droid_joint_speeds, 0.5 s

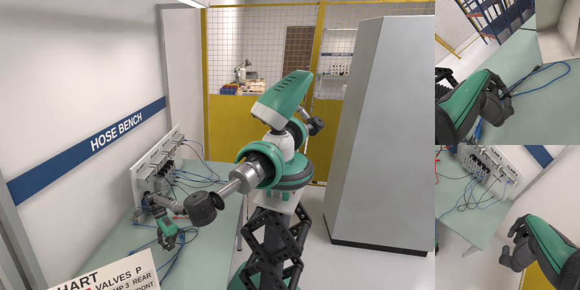R joints 115 114 -76 112 111 -92 -22, 286 -481 380, 0 0 -100, 90 43 0, 10, tips 18 29 106, 17 65 108, 7 44 74, -10 41 66, -21 39 59. L joints 60 74 -79 93 80 -109 -161, 318 480 57, 2 21 -98, 100 -9 0, 0, tips 17 -36 106, 19 -57 107, 7 -45 63, -10 -42 56, -22 -42 51. Torso joints 339. Base. Camera -275 1049 886, 46 -79 -40, -87 -50 -1

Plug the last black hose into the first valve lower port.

[0.00, 0.00, 0.00, 0.00, 0.00, 0.00, 0.00, 0.89, 0.000, 0.000, 0.000, 0.000, 0.000, 0.000, 0.000, 0.000, 0.000, 0.000, 0.000, 0.000, 0.000, 0.000, 0.000, 0.04, 0.32, 0.16, 0.37, 0.19, 0.22, 0.27, 1.00, 0.000, 0.000, 0.000, 0.000, 0.000, 0.000, 0.000, 0.000, 0.000, 0.000, 0.000, 0.000, 0.000, 0.000, 0.000, 0.000, 0.000, 0.000, 0.000]
